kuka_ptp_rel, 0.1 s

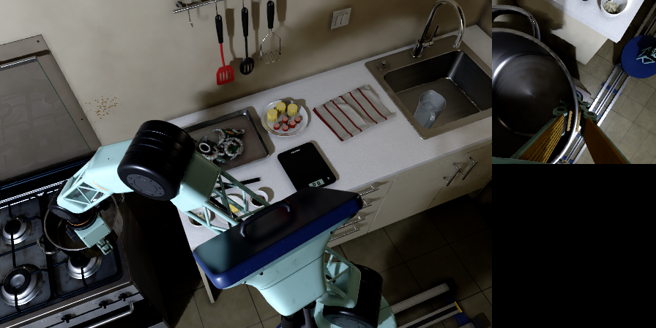R joints -52 40 100 0 38 120, 526 629 201, 2 2 -100, -93 -37 -3, 4. Torso joints 230. Base. Camera -173 343 1537, 52 -17 -84, -36 -93 -3

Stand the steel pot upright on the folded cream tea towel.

PTP_REL {A1 1.54, A2 -1.06, A3 2.54, A4 -0.02, A5 -1.53, A6 -1.49}
GRIP(0.4)
